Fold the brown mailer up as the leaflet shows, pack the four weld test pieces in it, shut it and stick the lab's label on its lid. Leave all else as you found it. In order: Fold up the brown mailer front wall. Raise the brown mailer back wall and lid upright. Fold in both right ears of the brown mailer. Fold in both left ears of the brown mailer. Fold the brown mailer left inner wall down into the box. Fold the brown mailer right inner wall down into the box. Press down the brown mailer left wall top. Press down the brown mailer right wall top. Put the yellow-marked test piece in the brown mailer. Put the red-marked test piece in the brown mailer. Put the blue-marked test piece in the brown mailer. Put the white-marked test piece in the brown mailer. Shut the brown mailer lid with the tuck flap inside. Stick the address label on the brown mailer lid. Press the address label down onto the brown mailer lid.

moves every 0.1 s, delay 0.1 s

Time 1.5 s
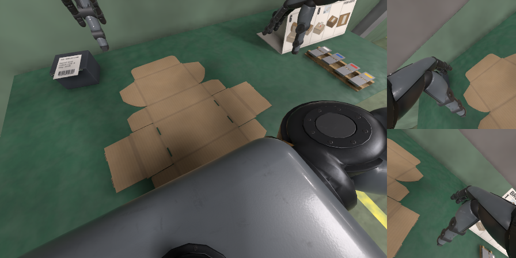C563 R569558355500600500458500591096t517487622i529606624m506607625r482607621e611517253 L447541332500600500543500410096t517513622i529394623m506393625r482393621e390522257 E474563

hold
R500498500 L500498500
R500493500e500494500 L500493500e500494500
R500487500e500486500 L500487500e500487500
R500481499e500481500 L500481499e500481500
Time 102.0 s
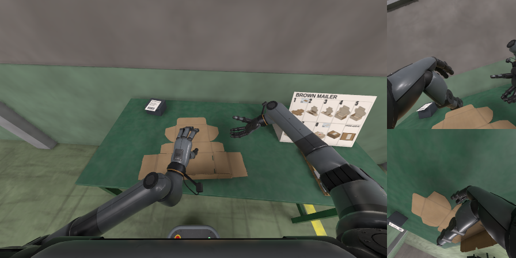C549 R559638375402511518510599497096t517487622i529606623m506607625r482607621e604591276 L506607328546545577507584447070t517496623i527410625m506410624r483409621e404614238 E500549

L530472486519520493500e508505494
L531479479517523496500e508505495
L532486474514524501500e508506494
L532495471511525505500e509506495
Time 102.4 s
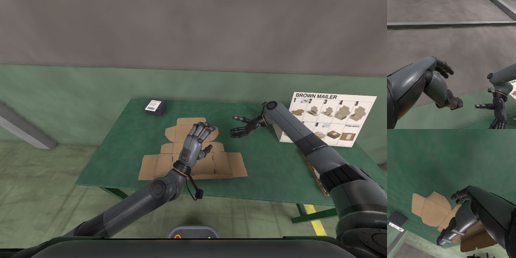C549 R559638375402511518510599497096t517487622i529606623m506607625r482607621e604591276 L520597319572524566497595468070t517497623i527410625m506410624r483409621e407616235 E500549

L531503470508525508500e510505495
L528512470504523512500e510505495
L525520472500521516500e510505497
L520525476497518519500e511506497
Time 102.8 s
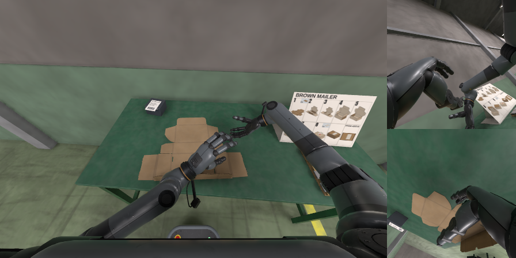C549 R559638375402511518510599497096t517487622i529606623m506607625r482607621e604591276 L533603305585534540472594480070t517497623i527410625m506410624r483409621e412619232 E500549

L514528483493513521500e514506496
L507530491489508523500e517507494
L500531497487502524500e518507493
L493530503486496524500e518507493
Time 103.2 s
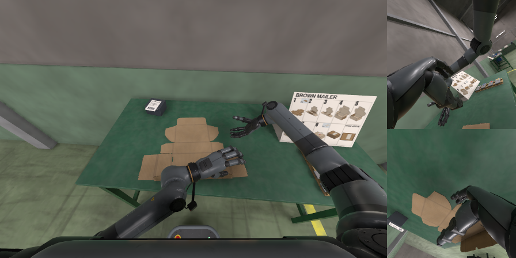C549 R559638375402511518510599497096t517487622i529606623m506607625r482607621e604591276 L536617300573565522440575473070t517497623i527410625m506410624r483409621e419622230 E500549

L486528508485490523500e519506493
L479525512485484522500e518505493
L474521514485480521500e518504493
L471516514486476519500e518504494
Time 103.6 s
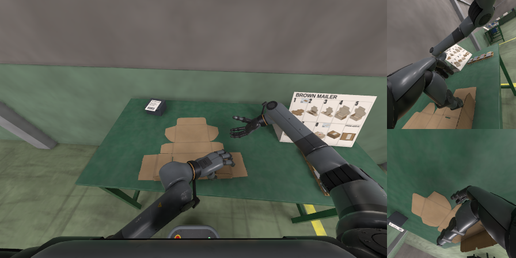C549 R559638375402511518510599497096t517487622i529606623m506607625r482607621e604591276 L527629304543589516429544445070t517497623i527410625m506410624r483409621e426624227 E500549

L468512513488474516500e517504494
L467508512490473514500e516503495
L466504510492472512500e515502496
L467500507493472509500e513502497
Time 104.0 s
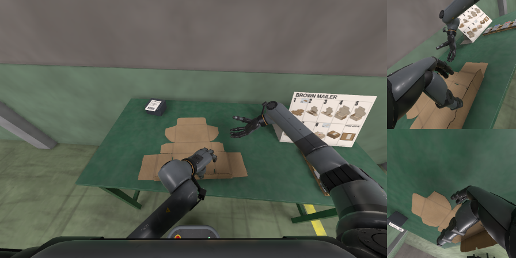C549 R559638375402511518510599497096t517487622i529606623m506607625r482607621e604591276 L511633309518598512452519415070t517496623i527410625m506410624r483409621e433625225 E500549

L470498505495474507500
L473497503496476506500e511501498
L476497501497479505500
L479496500499482504500e507500500
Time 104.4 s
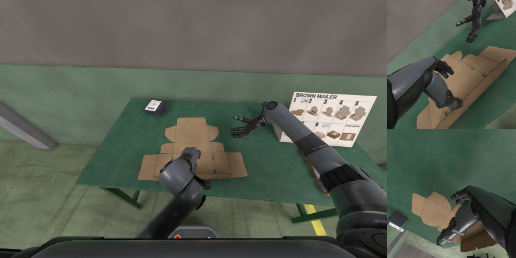C549 R559638375402511518510599497096t517487622i529606623m506607625r482607621e604591276 L499632311505599509485510402070t517496623i527410625m506410624r483409621e438626223 E500549

L484496500499486504500
L488497500499489503500
L492498500500493501500
L496499499500497501500
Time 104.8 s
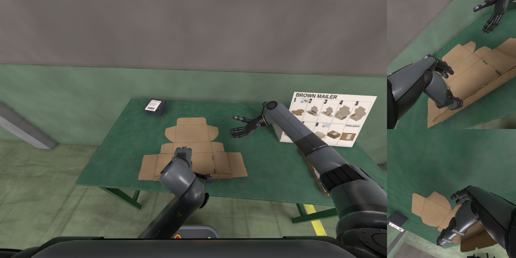C549 R559638375402511518510599497096t517487622i529606623m506607625r482607621e604591276 L493630311501600509502509400070t517496623i527410625m506410624r483409621e440626223 E500549

hold
L500500500500500500500
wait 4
L500499499
hold
